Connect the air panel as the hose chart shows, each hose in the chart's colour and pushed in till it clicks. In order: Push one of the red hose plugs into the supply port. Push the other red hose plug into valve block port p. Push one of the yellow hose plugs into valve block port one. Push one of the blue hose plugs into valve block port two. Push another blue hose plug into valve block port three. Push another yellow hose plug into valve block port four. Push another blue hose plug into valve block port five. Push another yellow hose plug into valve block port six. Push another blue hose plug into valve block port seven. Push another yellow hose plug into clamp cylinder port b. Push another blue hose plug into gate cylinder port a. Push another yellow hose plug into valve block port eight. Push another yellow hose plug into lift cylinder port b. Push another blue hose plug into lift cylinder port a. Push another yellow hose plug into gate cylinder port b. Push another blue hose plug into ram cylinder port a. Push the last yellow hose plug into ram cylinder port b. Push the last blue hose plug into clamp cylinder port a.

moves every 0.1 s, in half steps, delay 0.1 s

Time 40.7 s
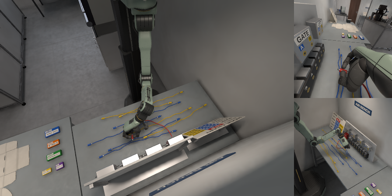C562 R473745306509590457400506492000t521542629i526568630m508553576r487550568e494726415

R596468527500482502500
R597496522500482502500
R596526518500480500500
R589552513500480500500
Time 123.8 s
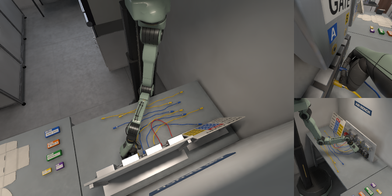C562 R471768275536588467411521459000t520545628i524569632m508555575r486552567e496729392

hold
Rt502511494i502488493
Rt499500500i500499500
Rt500499500i500501500
Rt500499500
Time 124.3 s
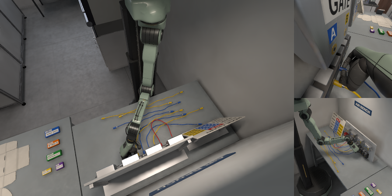C562 R471768275536588467411521459000t520545628i524570632m508555575r486552567e495729392

Rt500499499i500501499
Rt500498500
Rt500495500i499505499m500500501r500500501
Rt501496500m500499506r500498506
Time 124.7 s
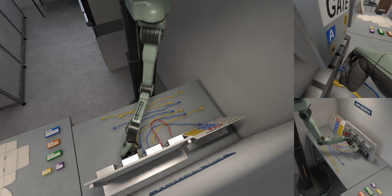C562 R471767275536587467411521459001t520543628i524572632m508555575r486552567e495729393

Ri500502499m500497509
Rt501499500m500498509r500499506
R496492503t501499500m500499508r500499506
R491480508i500499500m500500506r500499506
